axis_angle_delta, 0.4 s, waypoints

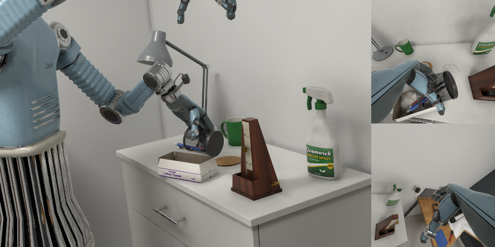R 599 4 510, 0 0 -100, 100 0 0, 108, tips 16 23 126, 25 155 127, 7 155 127, -11 156 122, -28 156 103. L 505 200 125, 21 -53 -82, -36 -83 43, 84, tips 18 -30 126, 26 -132 130, 7 -130 130, -11 -129 124, -28 -156 103. Camera 936 -1377 571, -28 93 -23, 96 27 -10

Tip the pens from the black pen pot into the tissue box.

right position: 0.0 0.0 0.0
left position: -0.6 0.1 0.1; rotation: 0.42 -0.82 -0.39 6.9; gripper: 6.9; thumb: 0.0 -0.6 0.1; index: 0.0 0.2 0.0; middle: 0.0 0.5 0.0; ring: 0.0 0.2 0.0
